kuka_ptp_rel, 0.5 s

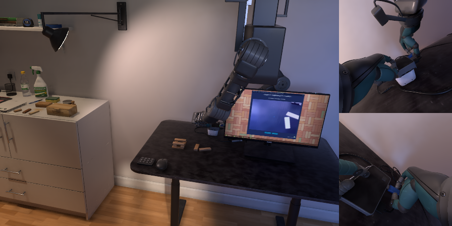R joints -47 12 -7 115 -34 -80 106, 146 -354 54, -7 -1 -100, 9 -100 1, 6, tips 18 32 107, 19 60 107, 7 46 63, -10 43 55. L joints 23 -9 -75 50 93 -33 -78, 253 -268 53, -19 -36 -91, 4 93 -37, 0, tips 33 -78 95, 28 -110 121, 5 -40 64, -10 -38 59. Torso joints 518. Base. Camera 106 1473 820, 22 -91 -35, -97 -24 2

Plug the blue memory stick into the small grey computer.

R: PTP_REL {A1 -0.30, A2 1.03, A3 -1.13, A4 -0.36, A5 -0.12, A6 1.00, A7 4.92}
R: GRIP(0.0)
